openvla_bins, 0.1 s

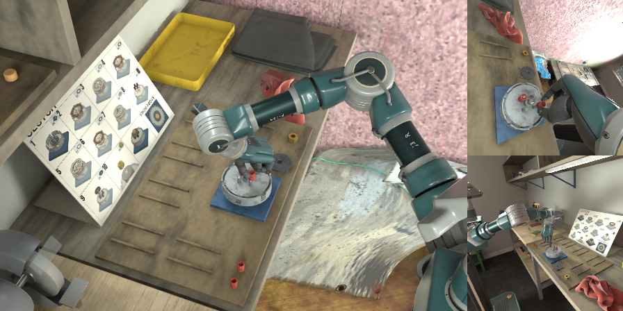R 43 38 1284, 1 68 73, 87 -37 34, 4, tips 15 33 125, 16 59 126, 7 44 67, -10 42 59, -22 41 53. Base. Camera 1084, 0 -68 -73

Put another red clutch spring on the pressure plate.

128 129 130 128 127 129 0 128 128 128 128 128 128 128 128 128 128 128 128 128 128 128 128 128 128
